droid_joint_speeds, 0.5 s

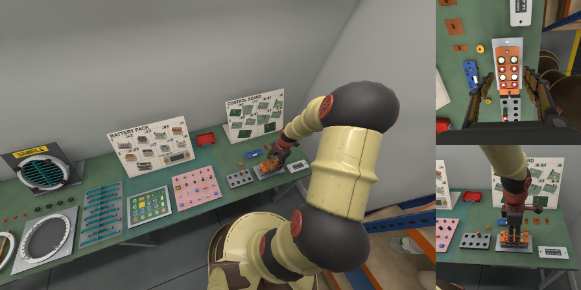R joints 20 8 40 104 0 28 -126, 464 -158 106, 0 0 -100, -96 -27 0, 72. Torso joints 262. Base. Camera 48 186 941, 55 -3 -83, -5 -100 0

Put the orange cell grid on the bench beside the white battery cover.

[-0.01, 0.04, 0.03, -0.01, 0.00, -0.06, 0.01, 0.45, 0.000, 0.000, 0.000, 0.000]
